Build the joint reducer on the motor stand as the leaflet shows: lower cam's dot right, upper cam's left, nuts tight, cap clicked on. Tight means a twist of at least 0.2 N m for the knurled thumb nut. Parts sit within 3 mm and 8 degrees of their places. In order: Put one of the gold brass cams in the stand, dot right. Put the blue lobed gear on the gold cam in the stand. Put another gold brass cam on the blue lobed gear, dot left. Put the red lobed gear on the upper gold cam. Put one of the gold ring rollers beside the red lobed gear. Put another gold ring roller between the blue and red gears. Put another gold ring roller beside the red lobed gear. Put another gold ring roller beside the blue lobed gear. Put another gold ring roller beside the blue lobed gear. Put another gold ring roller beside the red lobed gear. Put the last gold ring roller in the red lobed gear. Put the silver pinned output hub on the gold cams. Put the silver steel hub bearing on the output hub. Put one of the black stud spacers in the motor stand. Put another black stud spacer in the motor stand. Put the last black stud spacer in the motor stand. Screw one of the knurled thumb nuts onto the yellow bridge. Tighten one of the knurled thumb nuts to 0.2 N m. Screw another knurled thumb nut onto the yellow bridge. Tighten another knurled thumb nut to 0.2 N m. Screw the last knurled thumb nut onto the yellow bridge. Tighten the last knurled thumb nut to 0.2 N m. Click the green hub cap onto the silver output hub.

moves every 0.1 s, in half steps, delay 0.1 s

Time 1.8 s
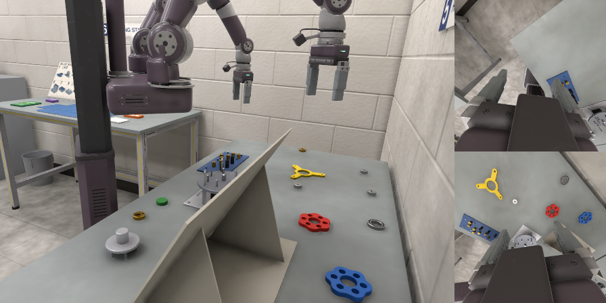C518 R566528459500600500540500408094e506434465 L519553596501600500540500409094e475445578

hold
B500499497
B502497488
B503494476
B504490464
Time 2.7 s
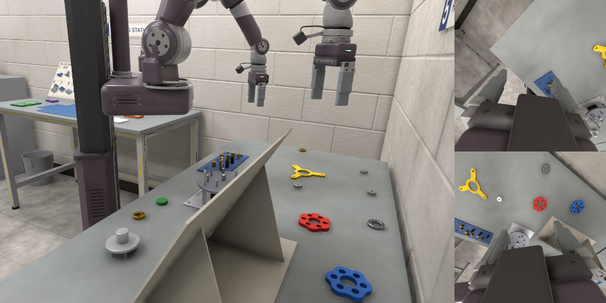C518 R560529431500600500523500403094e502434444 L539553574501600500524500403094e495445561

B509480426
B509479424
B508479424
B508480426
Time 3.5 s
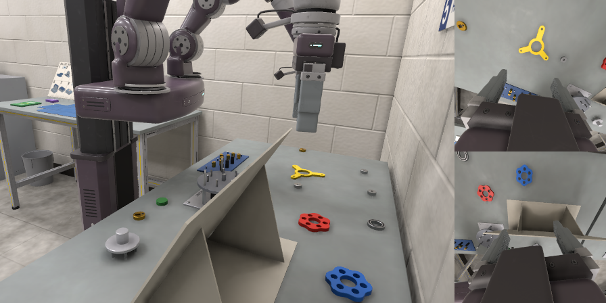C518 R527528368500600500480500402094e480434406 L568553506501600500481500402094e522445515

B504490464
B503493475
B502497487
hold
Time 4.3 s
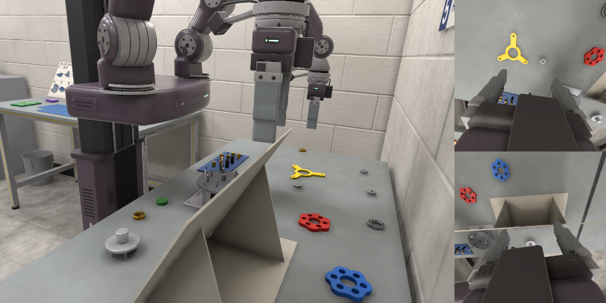C518 R516528356500600500471500404094e475434400 L570553490501600500471500404094e525445505

L500504513500504500500
L503510529500510500460
L509522556500518500460
L515530580500524500460
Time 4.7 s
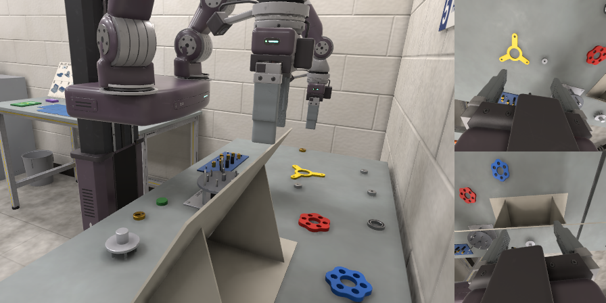C518 R516528356500600500471500404094e475434400 L571555493500600500467500405093e526445507

L518536595500530500485
L520540600500532500500
L521542603500534500500
L520542605501534498500
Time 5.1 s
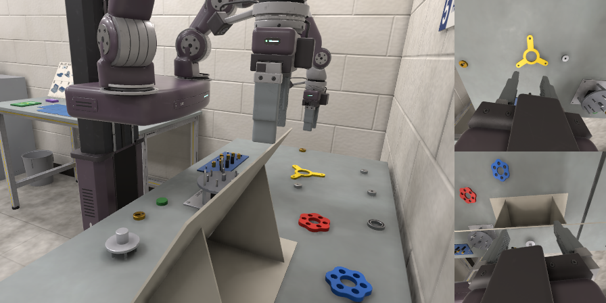C518 R516528356500600500471500404094e475434400 L575563512500600499448499415046e532451517

L520540605501534498500
L522540606501534498500
L522542606501534498500
L522542606503534499500
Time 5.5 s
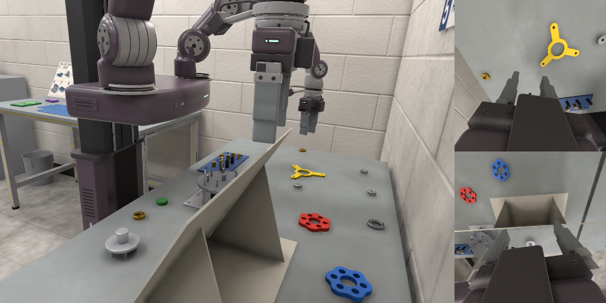C518 R516528356500600500471500404094e475434400 L581573538499600499425499433046e539463534

L520540605504534497500
L520540605502534496500
L522540606501534498500
L521542603501534498500
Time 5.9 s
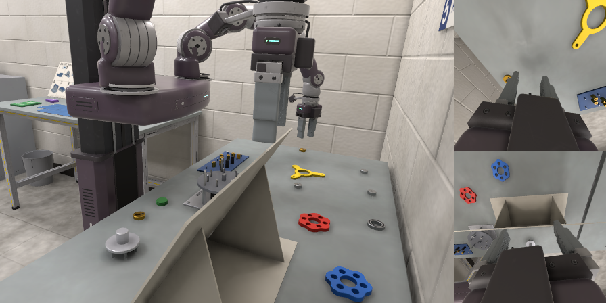C518 R516528356500600500471500404094e475434400 L586583560500600499411499455046e542476548

L520538596501530498500
L518534586504528497500
L513524563504520497500
L507514539501512498500
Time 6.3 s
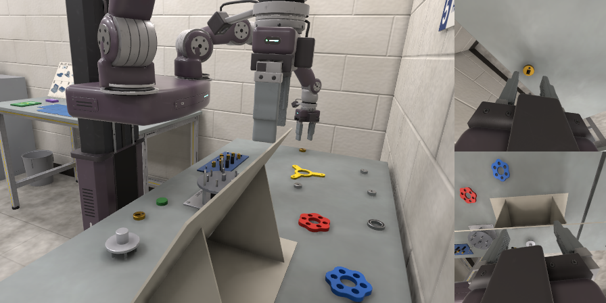C518 R516528357500600500471500404094e475434400 L591591580499600499403499476046e542491558

L504504518501506498500
hold
hold
hold
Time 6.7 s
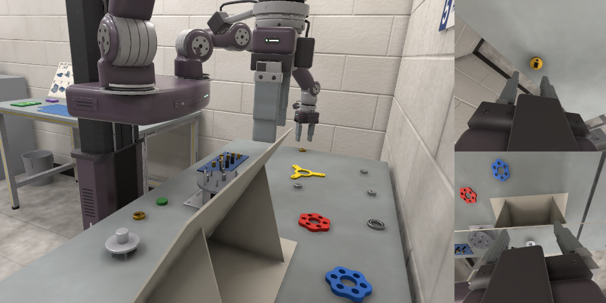C518 R516528356500600500471500404094e475434400 L592593584500600499402500480046e542494559

hold
hold
L496496498
L496494498
hold
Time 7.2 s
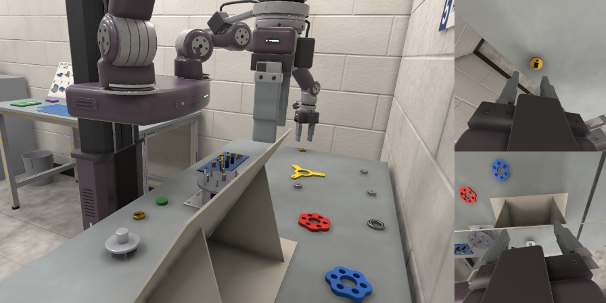C518 R516528356500600500471500404094e475434400 L591592583500600500402500479046e542493559

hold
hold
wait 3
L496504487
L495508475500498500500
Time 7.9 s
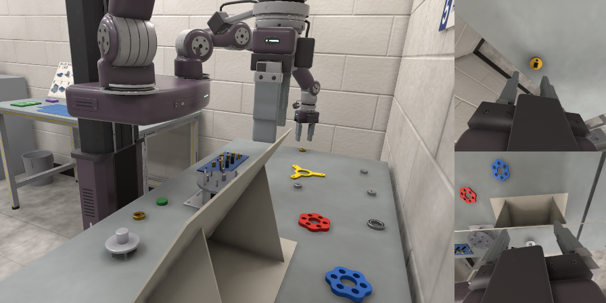C518 R516528356500600500471500404094e475434400 L591593582500600500402500479046e542492558

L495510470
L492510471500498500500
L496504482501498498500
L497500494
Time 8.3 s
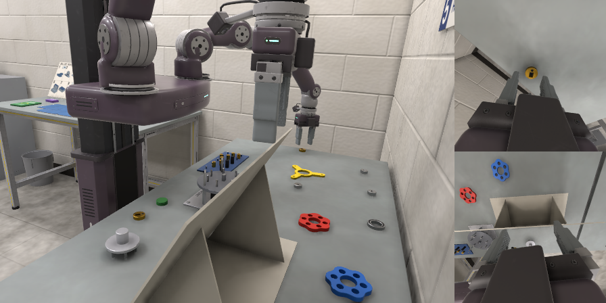C518 R516528356500600500471500404094e475434400 L590595577500600500403500478046e543491556

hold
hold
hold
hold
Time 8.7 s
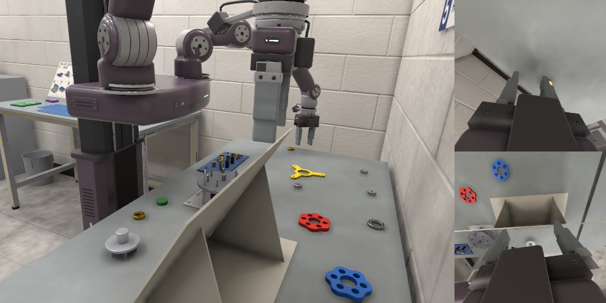C518 R516528356500600500471500404094e475434400 L590595577500600500403500478046e543491556

hold
hold
L487492503500494500500
L475488505500490500500
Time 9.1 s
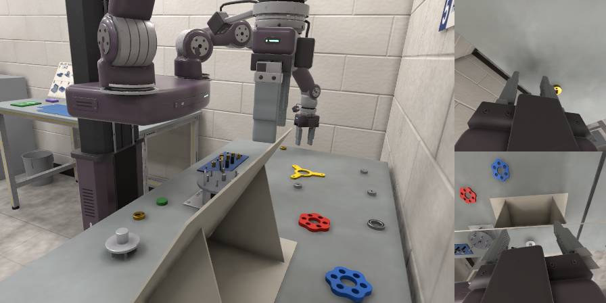C518 R516528356500600500471500404094e475434400 L590595577500600500403500476046e543490556

L458486507500482500500
L445488510500478500500
L458500507500484500500
L476514503499490502500
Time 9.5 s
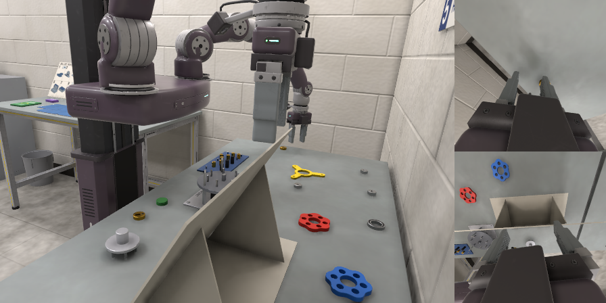C518 R515528356500600500471500404094e475434400 L581593579501600500407501464046e539484558

L488512501
hold
hold
hold
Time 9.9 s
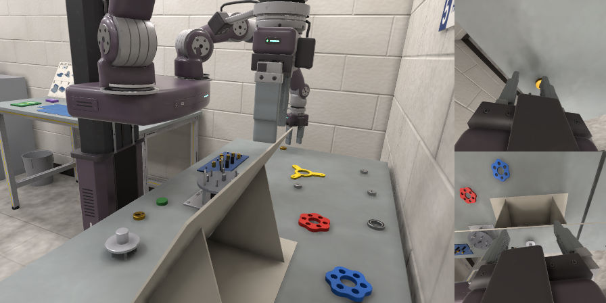C518 R516528356500600500471500404094e475434400 L579595580500600500408500462046e539485559

hold
hold
hold
L488494501500498500500
L475488505500496500500
